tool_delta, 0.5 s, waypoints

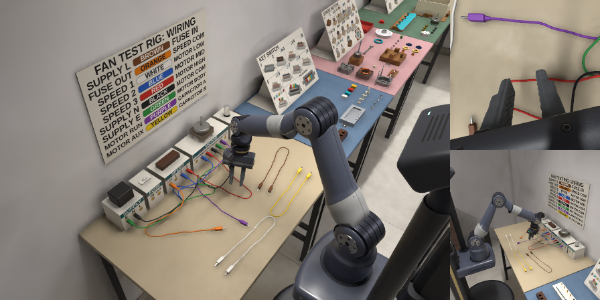R 39 1016 918, -9 94 -32, -97 -1 25, 28. Base. Camera 1906, 0 68 73, 100 0 0

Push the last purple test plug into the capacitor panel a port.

R589458549538505404500 B500500500
